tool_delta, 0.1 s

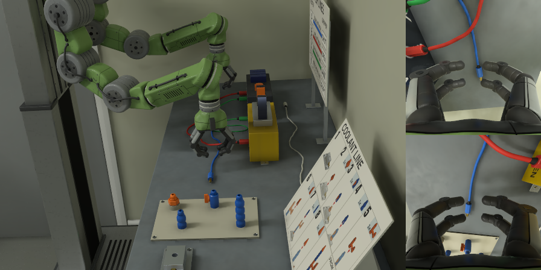R -25 737 1396, 0 100 0, 99 0 11, 28, tips 18 -22 130, 18 22 131, -18 22 131, -18 -22 130. L 11 737 1951, 0 100 0, -97 0 23, 28, tips 18 22 130, 18 -22 130, -18 -22 131, -18 22 131. Base. Camera 1649, -3 43 90, 100 8 0

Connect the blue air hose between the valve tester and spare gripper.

R484492526500499516500t500500500i500499500m500500500r500500500 L488509525500500483501i500500500m500499500r500500500 B500500500
